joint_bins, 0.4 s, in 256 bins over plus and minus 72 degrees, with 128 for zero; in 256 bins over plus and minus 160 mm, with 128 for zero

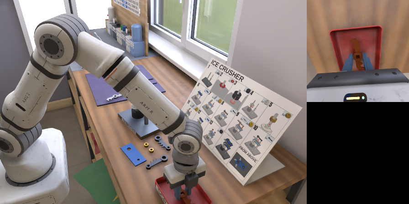R joints 34 32 102 0 46 -129, 506 -303 26, 1 0 -100, 100 8 1, 27. Torso joints 405. Camera 266 -694 643, 29 79 -54, 94 -35 0

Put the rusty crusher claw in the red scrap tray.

128 129 128 128 127 128 94 128
